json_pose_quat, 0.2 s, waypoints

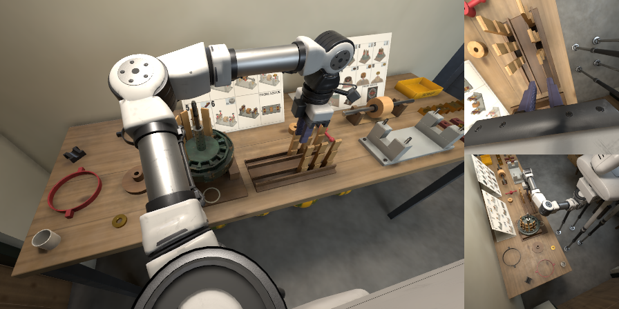R 585 -319 1026, -2 0 -100, -99 12 2, 22. Base. Camera 245 -21 1417, 63 -17 -76, -26 -96 0
{"arm": {"position": [0.585, -0.319, 1.026], "rotation": [0.007, 0.665, -0.747, -0.007], "gripper": 0.022}, "base": [0.000, 0.000, 0.000]}

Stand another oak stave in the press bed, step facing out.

{"arm": {"position": [0.576, -0.354, 1.012], "rotation": [0.004, 0.700, -0.714, -0.003]}}
